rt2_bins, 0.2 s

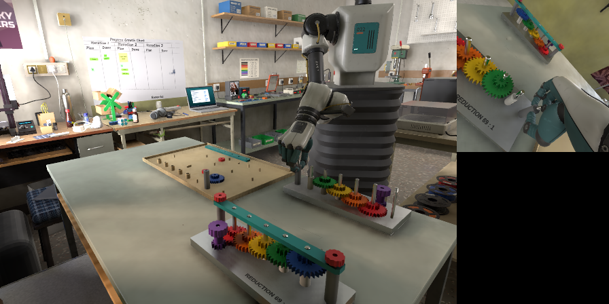R 538 -276 878, 0 -4 -100, 86 -51 2, 4, tips 18 32 106, 19 59 108, 6 44 65, -10 43 58, -22 41 52. Base. Camera 1265 -348 1160, -94 -16 -30, -16 99 -3

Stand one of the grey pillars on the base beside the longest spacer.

0 128 128 128 128 128 128 255 128 128 128 128 128 128 128 128 128 128 128 128 128 128 128 128 128 128
